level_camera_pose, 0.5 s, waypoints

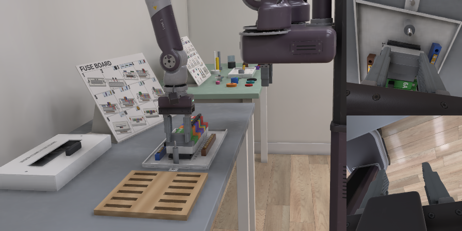R 355 295 1776, 0 100 0, 40 0 92, 58. L -6 354 1251, 0 100 0, -97 0 25, 44. Base. Camera 427, -1 22 97, 100 6 0
R589574694500600500540500592058 L498588563500600500403500525044 B500500500

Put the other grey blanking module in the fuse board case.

L499590563500600500403500525034
